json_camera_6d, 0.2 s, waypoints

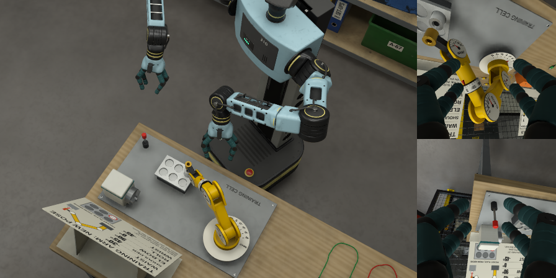R -218 -202 2099, -15 76 64, 95 28 -11, 42, tips 19 -29 131, 19 29 131, -19 29 131, -19 -29 131. L 37 48 1909, -3 81 58, 99 10 -8, 64, tips 19 40 131, 19 -40 131, -19 -40 131, -19 40 131. Camera 2837, 3 -44 -90
{"right": {"position": [-0.218, -0.202, 2.099], "rotation": [0.262, -0.590, 0.764, 0.953, 0.282, -0.109], "gripper": 0.042, "thumb": [0.019, -0.029, 0.131], "index": [0.019, 0.029, 0.131], "middle": [-0.019, 0.029, 0.131], "ring": [-0.019, -0.029, 0.131]}, "left": {"position": [0.037, 0.048, 1.909], "rotation": [0.124, -0.577, 0.807, 0.992, 0.100, -0.082], "gripper": 0.064, "thumb": [0.019, 0.040, 0.131], "index": [0.019, -0.040, 0.131], "middle": [-0.019, -0.040, 0.131], "ring": [-0.019, 0.040, 0.131]}}

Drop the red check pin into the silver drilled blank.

{"right": {"position": [-0.217, -0.202, 2.098], "rotation": [0.262, -0.591, 0.763, 0.953, 0.283, -0.108], "gripper": 0.042, "thumb": [0.019, -0.029, 0.130], "index": [0.019, 0.029, 0.131], "middle": [-0.019, 0.029, 0.131], "ring": [-0.019, -0.029, 0.131]}, "left": {"position": [0.061, 0.051, 1.909], "rotation": [0.261, -0.577, 0.774, 0.961, 0.228, -0.155], "gripper": 0.065, "thumb": [0.019, 0.041, 0.130], "index": [0.019, -0.040, 0.131], "middle": [-0.019, -0.041, 0.131], "ring": [-0.019, 0.041, 0.131]}}
